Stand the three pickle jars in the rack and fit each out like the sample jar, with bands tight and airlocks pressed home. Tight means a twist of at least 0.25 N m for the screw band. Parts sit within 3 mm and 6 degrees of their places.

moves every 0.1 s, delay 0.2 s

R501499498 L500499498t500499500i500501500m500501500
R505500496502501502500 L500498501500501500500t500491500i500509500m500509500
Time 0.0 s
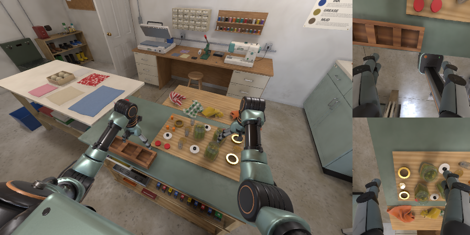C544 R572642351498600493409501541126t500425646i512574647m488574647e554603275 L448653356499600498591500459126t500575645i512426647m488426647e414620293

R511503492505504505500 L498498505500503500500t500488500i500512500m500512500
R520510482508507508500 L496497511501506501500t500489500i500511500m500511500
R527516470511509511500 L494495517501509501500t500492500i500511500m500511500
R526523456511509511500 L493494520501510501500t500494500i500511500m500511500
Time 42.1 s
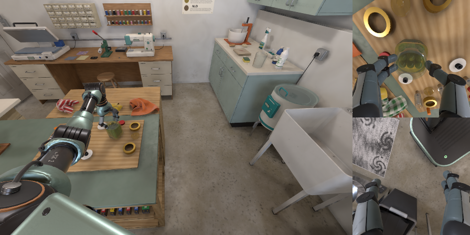C544 R568738199492597478454516587126t500425646i512574647m488574647e547620164 L397651397498600501457500410056t500537645i512464646m488464646e412595318

L516472461500502500500
L518476455
L520477451500502500500
L522477447
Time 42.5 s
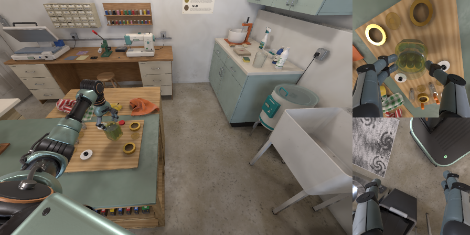C544 R568738199492597478454516587126t500425646i512574647m488574647e548620164 L403642385498600501455500411056t500537645i512464646m488464646e401598309

L521477449499502499500
L517480458499502499500
L513486471
L507492487499500499500
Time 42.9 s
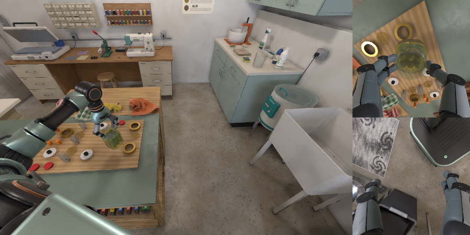C544 R568738199492597478454516587126t500425646i512574647m488574647e548620165 L411634363497600502452500412056t500537645i512464646m488464646e378581294

hold
hold
hold
L501496498
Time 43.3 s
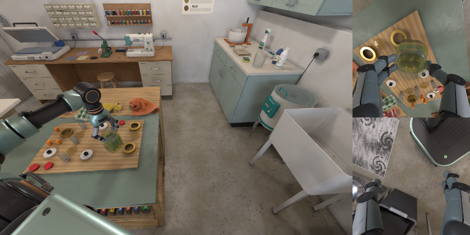C544 R568738199492597478454516587126t500425646i512574647m488574647e548620164 L412633360498600501452500412056t500537645i512464646m488464646e375574292

B500501501
B500506509
B499515522
B498525537
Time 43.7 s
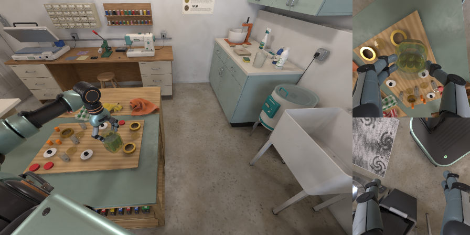C544 R568738199492597478454516587126t500425646i512574647m488574647e547620165 L412632360498600501452500412056t500537645i512464646m488464646e374574293

B497535550
B497542561
L495499499 B496547568
B495550573
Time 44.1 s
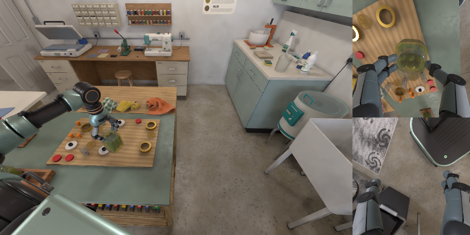C544 R568738199492597478454516587126t500425646i512574647m488574647e547620164 L412632360498600501452500412056t500537645i512464646m488464646e374574293

B495552576
B495550574
B496546568
B496540559
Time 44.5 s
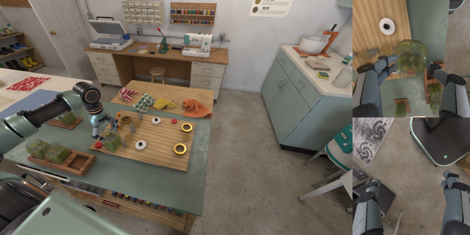C544 R568738199492597478454516587126t500425646i512574647m488574647e548620161 L412633360498600501452500412056t500537645i512464646m488464646e380573294

B497532548
B498524536
B500514522
hold
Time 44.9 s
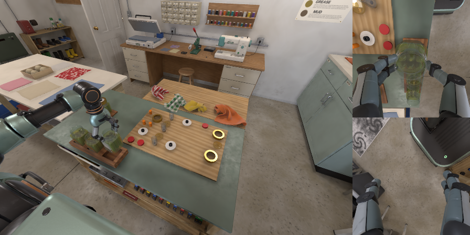C544 R569738199492597478454516587126t500425646i512574647m488574647e550620163 L413633360498600501452500412056t500537645i512464646m488464646e379574293

hold
hold
hold
hold
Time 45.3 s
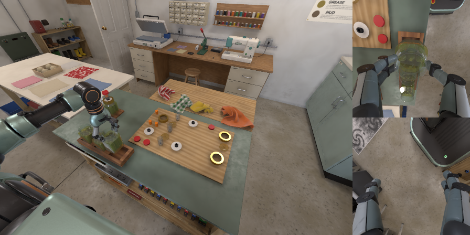C544 R568738199492597478454516587126t500425646i512574647m488574647e547620164 L413632360498600501452500412056t500537645i512464646m488464646e375574293

hold
hold
hold
hold
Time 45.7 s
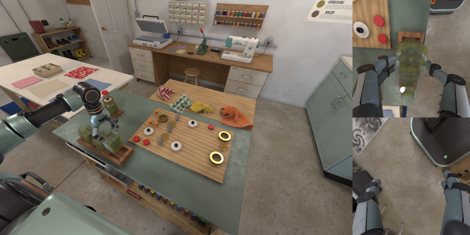C544 R568738199492597478454516587126t500425646i512574647m488574647e548620164 L413633360498600501452500412056t500537645i512464646m488464646e376574293

R501500499 L503506499
L503516499
L503522500
L502520501
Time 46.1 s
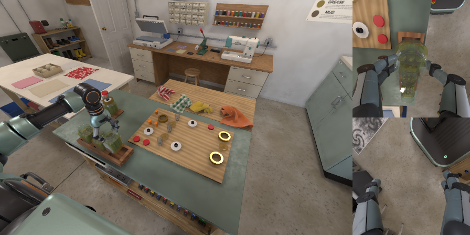C544 R568738199492597478454516587126t500425646i512574647m488574647e547620165 L413635360498600501452500412056t500537645i512464646m488464646e375576293

L502515500
L502509499
L502503498
hold
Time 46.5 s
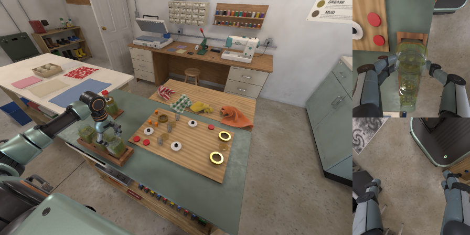C544 R568738199492597478454516587126t500425646i512574647m488574647e548620164 L413644361498600501452500412056t500537645i512464646m488464646e380589291

hold
L501497499
hold
hold
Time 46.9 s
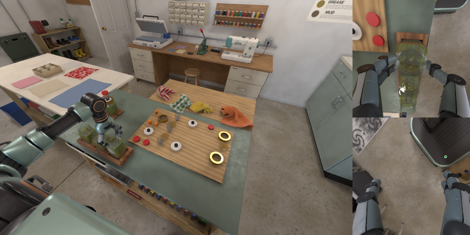C544 R568738199492597478454516587126t500425646i512574647m488574647e548620164 L413645361498600501452500412056t500537645i512464646m488464646e380589291

hold
L500497498
L500498499
L500500499
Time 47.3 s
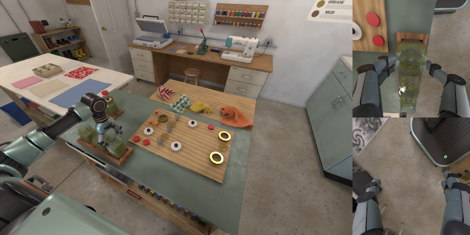C544 R568738199492597478454516587126t500425646i512574647m488574647e547620164 L413645361498600501452500412056t500537645i512464646m488464646e380589291

L501501499
L501502499t500467490i500526493
L501502499
L501501498
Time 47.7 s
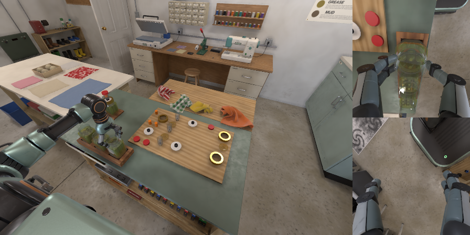C544 R568738199492597478454516587126t500425646i512574647m488574647e548620164 L413647361498600501452500412056t500537645i512464646m488464646e381591291

L501501498
L501502498
L501502499
L501501499
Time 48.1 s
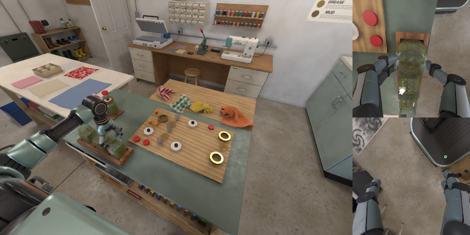C544 R568738199492597478454516587126t500425646i512574647m488574647e548620164 L413649361498600501452500412056t500537645i512464646m488464646e381592290

L501501499
L501501498
L501501498
L501501498
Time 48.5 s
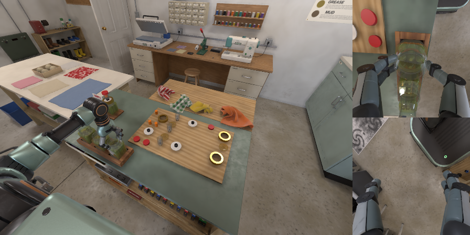C544 R568738199492597478454516587126t500425646i512574647m488574647e547620164 L413651361498600501452500412056t500537645i512464646m488464646e382594290

L502500499
L501499499
L501498499
hold
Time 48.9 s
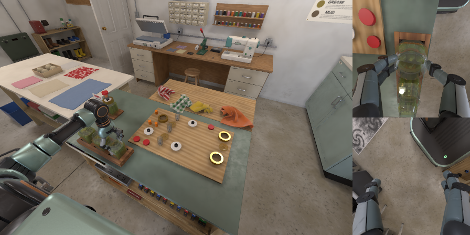C544 R568738199492597478454516587126t500425646i512574647m488574647e547620164 L413653361498600501452500412056t500537645i512464646m488464646e383595290

hold
L501498499
hold
L501500499t500474494i500520496m500521496
Lt500491499i500507499m500507499
L501499499t500501500i500499500m500499500
Lt500502500i500498500m500498500
Lt500502500i500497500m500497500
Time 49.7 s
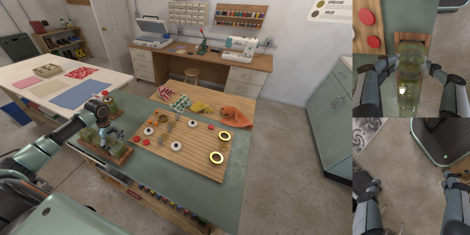C544 R568738200492597478454516587126t500425646i512574647m488574647e547620165 L413653361498600501452500412058t500538645i512464646m488463646e383596290

Lt500503500i500496500m500496500
Lt500511500i500488500m500489500
Lt500511500m500490500
Lt500507500
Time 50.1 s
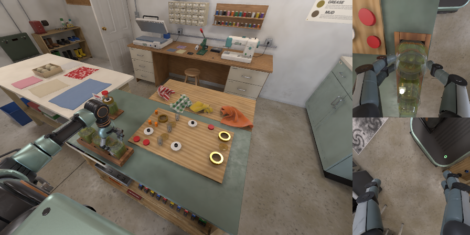C544 R568738199492597478454516587126t500425646i512574647m488574647e547620165 L413653361498600501452500412063t500541645i512461646m488460646e383596290

hold
hold
hold
L501497499
L501484498
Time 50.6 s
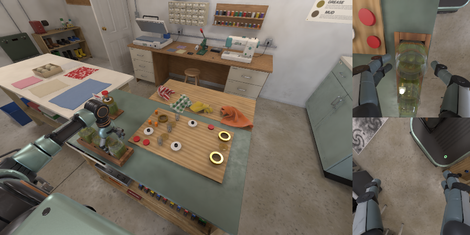C544 R568738200492597478454516587126t500425646i512574647m488574647e547620165 L413653361498600501452500412083t500551645i512450646m488451646e383596290

L501473498
L500478498
L501491499
hold
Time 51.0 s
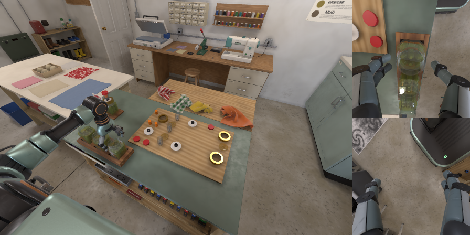C544 R568738199492597478454516587126t500425646i512574647m488574647e547620165 L413646361498600501452500412083t500551645i512450646m488451646e380590291

hold
hold
hold
L500500499
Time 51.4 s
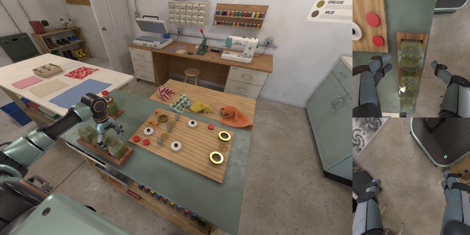C544 R568738199492597478454516587126t500425646i512574647m488574647e547620165 L414645361498600501452500412083t500551645i512450646m488451646e380590291

hold
hold
hold
L505493509500495500500t500490500i500509500m500509500
L510488521500490500500t500486500i500512500m500512500
